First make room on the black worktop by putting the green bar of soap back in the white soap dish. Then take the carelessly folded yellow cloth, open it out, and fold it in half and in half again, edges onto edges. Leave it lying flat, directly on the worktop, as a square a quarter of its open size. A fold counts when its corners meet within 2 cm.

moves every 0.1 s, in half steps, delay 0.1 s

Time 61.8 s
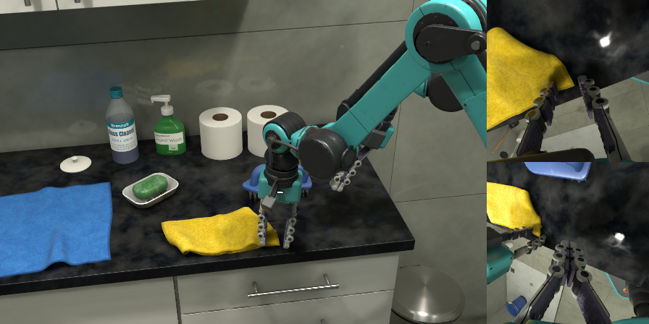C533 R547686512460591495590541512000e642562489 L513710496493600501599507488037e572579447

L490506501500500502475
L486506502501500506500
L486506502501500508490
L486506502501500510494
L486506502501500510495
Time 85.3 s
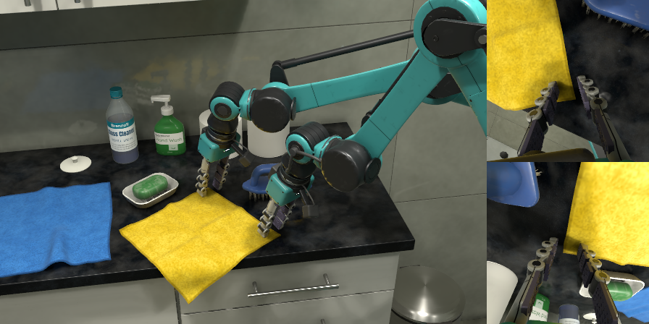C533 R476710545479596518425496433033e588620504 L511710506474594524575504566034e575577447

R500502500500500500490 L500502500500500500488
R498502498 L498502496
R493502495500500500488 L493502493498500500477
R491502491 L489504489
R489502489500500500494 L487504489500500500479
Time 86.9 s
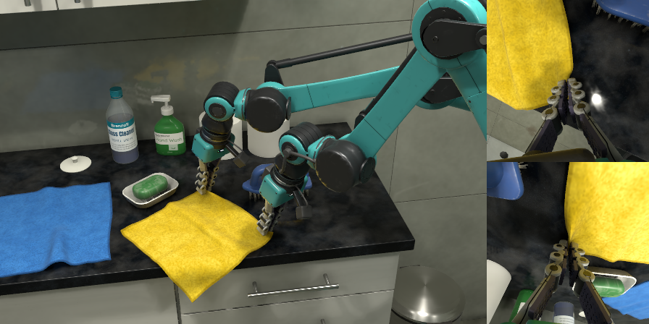C533 R472706543477596518426494433003e588617503 L508706504475594524574503567002e577574442

R508368499500498516500 L506370497506500503500
R506364499500498516500 L504364498506500503500
R504362500500498518500 L502362498506500503500
R504362500500498518500 L502362498506500501500
R506370501500498518500 L504368500506500501500
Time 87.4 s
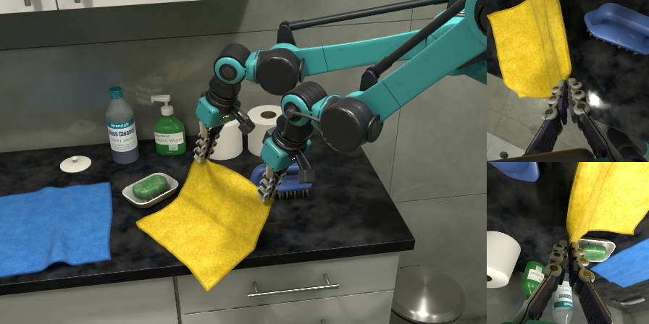C533 R473681543467593517428487432003e596600501 L508681503474593527575502567002e591564430

R511400505500498516500 L508396503506500501500
R515440510499500512500 L513438509506500503500
R522500518499500508500 L520498516
R527550521 L527550521
R527588521500500504500 L527586521
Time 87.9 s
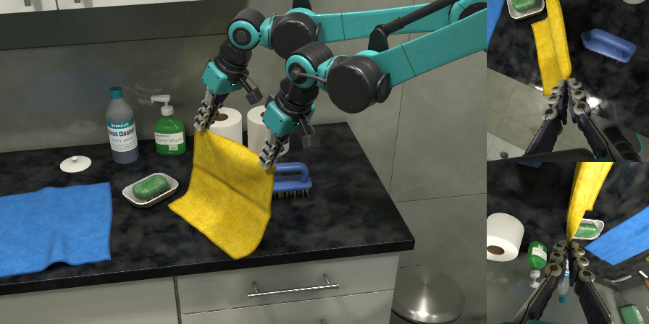C533 R476668544459590516430480432003e602592501 L510668505472591530574501567002e596561425

R520602516500500502500 L520602516
R500598498 L500598498
R475588475 L475588475500500498500
R450578451 L448578454495500494500
R432572437 L430572437491500491500
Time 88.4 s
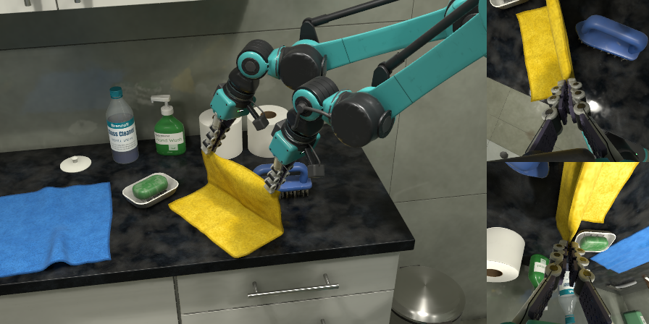C533 R476686545458589516430479432003e598598502 L511686505472591530574500567002e586566433

R428572432 L424570434482500484500
R430570435 L429568440478500480500
R446560448 L442558452476500481500
R462546464 L460542466480500484500
R479526478 L478524480487500489500
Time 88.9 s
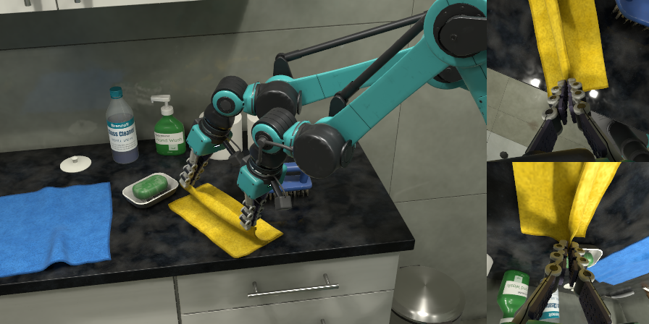C533 R463701533459590517430480432003e588614498 L497700494483596520575500567002e571575438

hold
hold
hold
hold
hold
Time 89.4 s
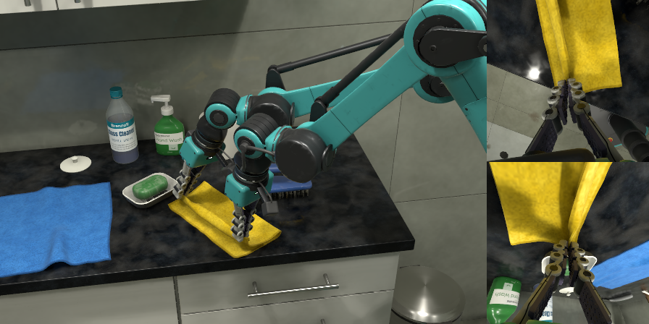C533 R461703531458589516430480432003e587616498 L495703492486598516575500567002e569577439

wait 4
R502500500 L500502502
R498508500 L498508502
R494518501 L496518500
R492524499 L492524499
R492524499 L492526499
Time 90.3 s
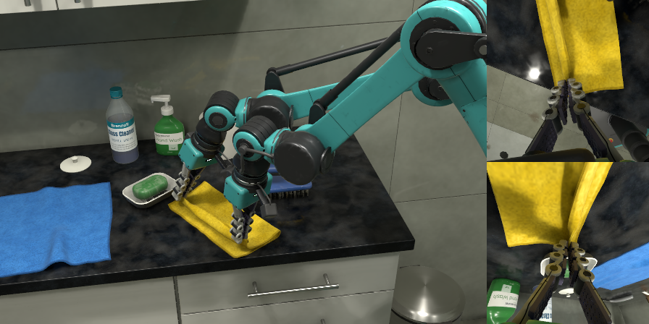C533 R460706531458589516430480432003e586619498 L494705492486598516575500567002e568578440

R494520499 L494520499
L498512500
R500504500500500500527 L500504500500500500528
R502496500 L502498500
L502494500
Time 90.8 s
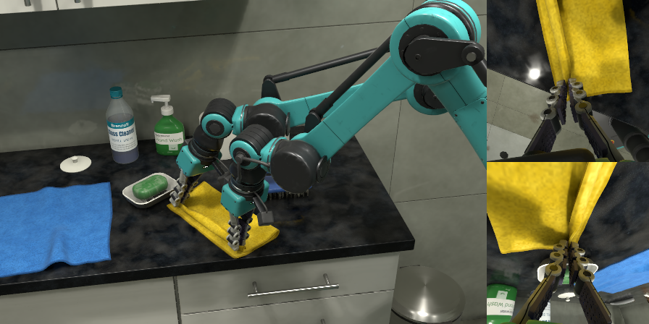C533 R458709531458589516430480432012e585623498 L493708492486598516574500567021e565580441

R502492500 L502490500
R502492500 L500490498
R491492491 L491490491
R482488482 L482488482
R477472476 L477472478
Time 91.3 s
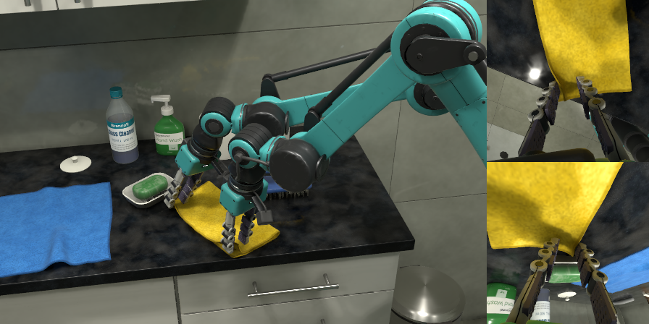C533 R457708530458589516430480432031e585624498 L492707491486598516575500567030e565580440

R482458480 L480458480
R490458487 L488460487
L497472494
hold
hold
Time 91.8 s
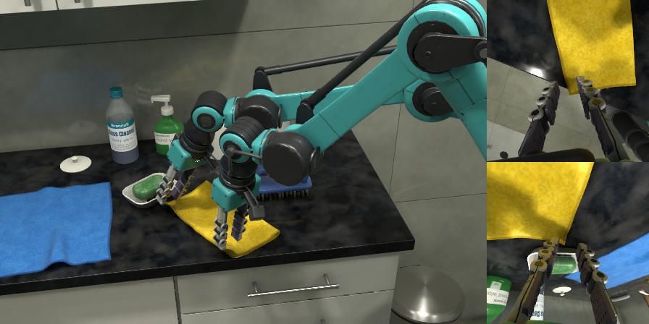C533 R455702527459590516430480432031e584625496 L489702488486598516575500567030e567578437

hold
hold
R508482501 L506494501498510502500
R515468504 L511494505494520503504
R538444512 L515494508490540503500
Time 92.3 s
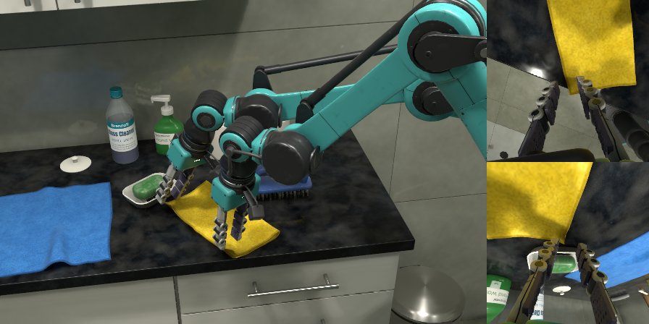C533 R455701527458589516430480432031e585623496 L489702489486598516577501564031e567578437

R565424519 L521492512489558505507
R596412527 L526492513485572506500
R620406533 L530490515485582506503
R635410537 L532490514483586506500
R643420540 L532490514484590504500
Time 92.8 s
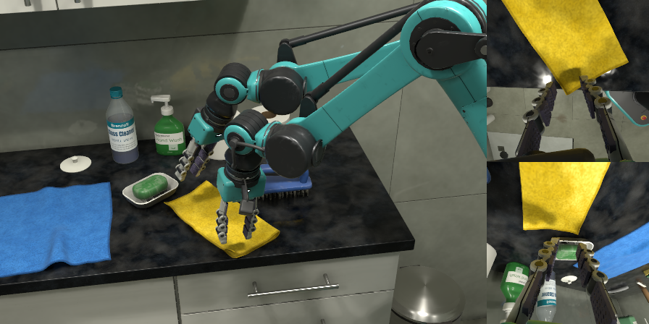C533 R471686533458589517430480431031e597597497 L493701491489599512597508523041e569577439

R650438541 L532490514484590504500
R656458543 L530490515486590502503
R658478542 L530490515486590502500
R652490541 L530490517488590501500
R627496534 L530490515488588501500
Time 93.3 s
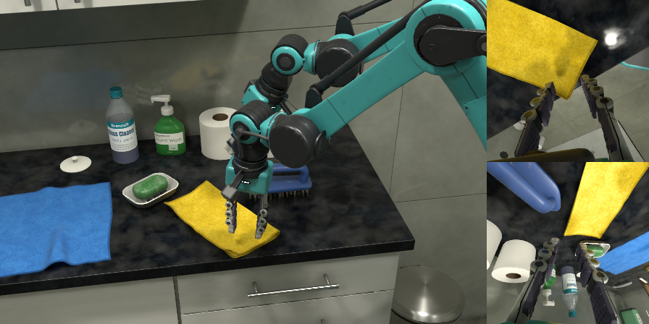C533 R500678541457589516430479432031e617577498 L499700494494600507593509463044e570577441

R595498525 L528490513490582499500
R558498516 L523492509492566499500
L517494508494548499500
L511496505496530500500
hold
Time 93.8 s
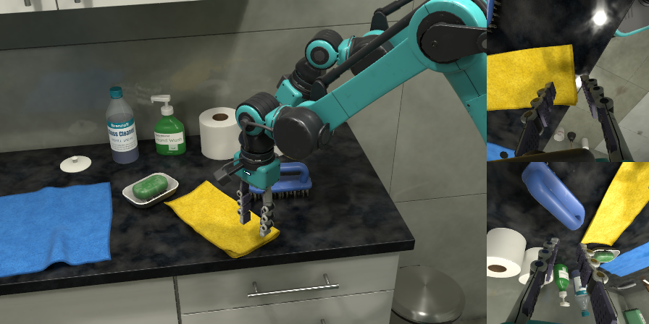C533 R512678545458589516430480432031e624572498 L503699496496600504569505428044e571577442

hold
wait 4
L502496498
hold
hold
L500512498
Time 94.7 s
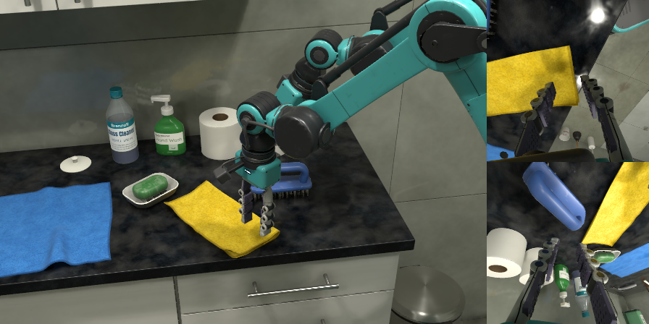C533 R512678545458589516430480432031e624572498 L503699496496600503567505426044e572577442

L498528498
L496550498500498500500
L496562498
L498558498
L500544498
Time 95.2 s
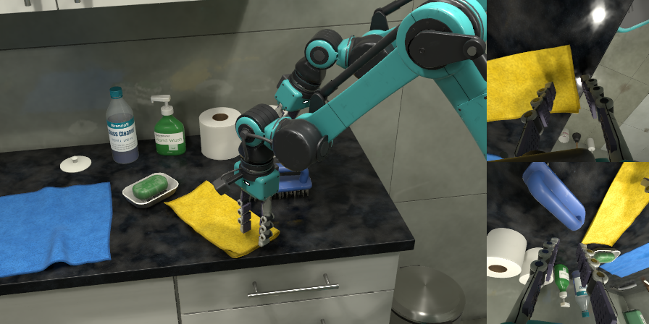C533 R512678545458589516430480432031e624572498 L502708496496600504567505426044e567581445

L502524500
hold
L502504500500500498500
R500498500
L502504500500500498500
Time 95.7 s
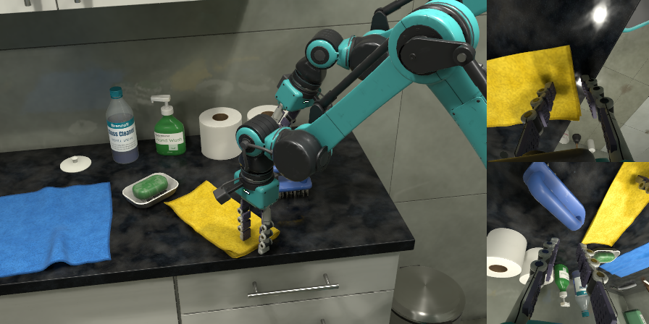C533 R512678544458589516430480432031e624572498 L502710496496600504567506426044e566583446

hold
L502504500500500500485
L498504504
L493504509502500502470
L490504515507500505500
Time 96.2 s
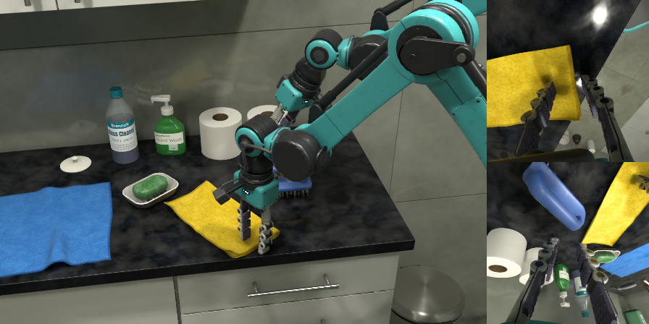C533 R512678544458589516430480432031e624572498 L502710496496600504567506426044e566583446

L486506518509500507460
L484506520511500509460
L486508516511500509490
L493506509507500507495
L496506504504500504490
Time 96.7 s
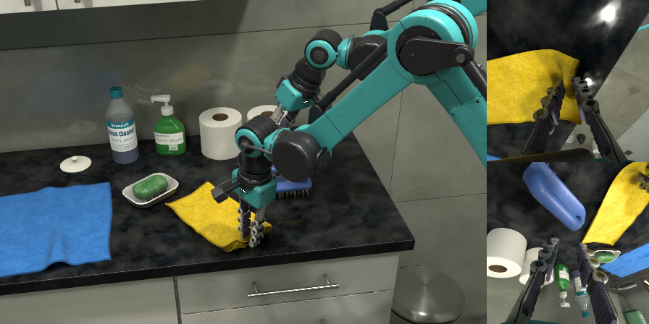C533 R512678545458589516430480432031e624573498 L499710499492599510567513427021e566583446

L496506502502500502490
L498506502502500502494
L500506500500500502494
L500506500500500500494
L500506500500500500495
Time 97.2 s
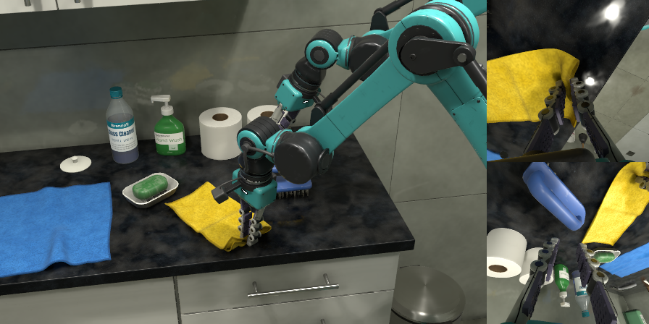C533 R512678545458589516430480432031e624573498 L499710499490599511567514427008e566583446

L500506500
hold
hold
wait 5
L495496507
L487482514
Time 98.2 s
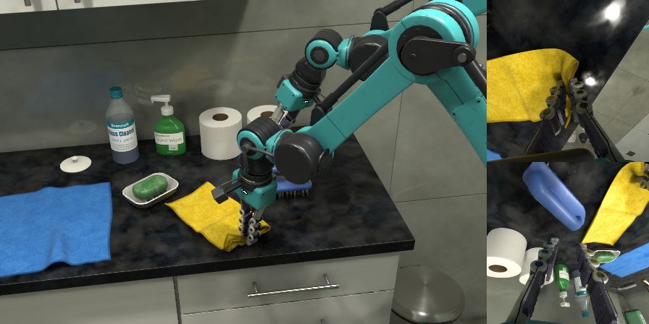C533 R512678545458589516430480432031e624573498 L499710499490599511567515427007e566583446

L475460527
L464440540
L452426554
L443426567
L432440578500500500490
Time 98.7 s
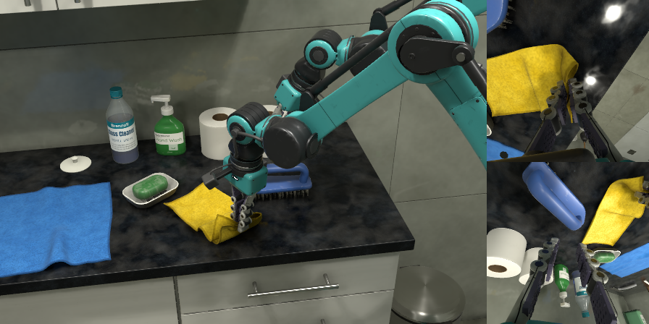C533 R512678545458589516430480432031e624572498 L492702506491599510567514427005e566583447

L425460585
L422486589
L422508589
L427524587
L433534580
